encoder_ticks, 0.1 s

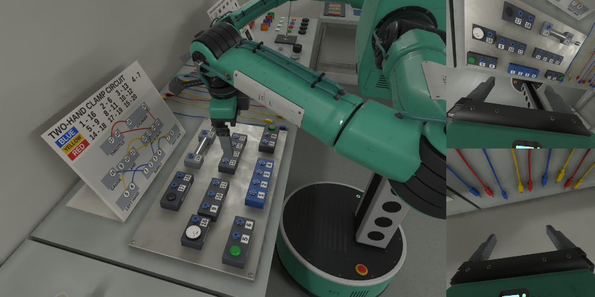R joints 84 37 -104 88 28 -51 -97, 801 -209 140, 81 -2 -59, 2 100 0, 110. L joints 10 90 0 115 109 -96 35, 416 462 276, -7 -24 -97, 13 -97 23, 110. Torso joints 656. Base. Camera 273 991 684, 23 -73 -65, -96 -29 -1
3004,2467,870,3051,2368,1469,949,110,2164,3074,2045,3361,3284,951,2442,110,656,0,0,2048

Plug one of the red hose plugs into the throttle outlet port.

3003,2467,869,3051,2368,1469,949,110,2232,3004,1945,3330,3305,956,2467,110,656,0,0,2048
